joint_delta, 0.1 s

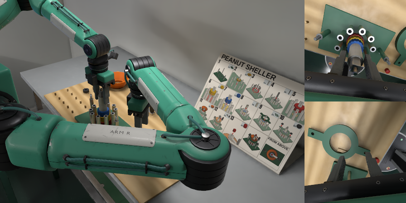R joints 88 59 -86 124 -90 93 -46, 473 -256 141, 0 0 -100, -93 -36 0, 45. L joints 112 12 -112 105 108 -69 86, 488 -33 146, 0 0 -100, 1 -100 0, 40. Torso joints 629. Camera -71 -777 723, 63 55 -54, 66 -75 1

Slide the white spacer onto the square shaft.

L501500501500501499500505
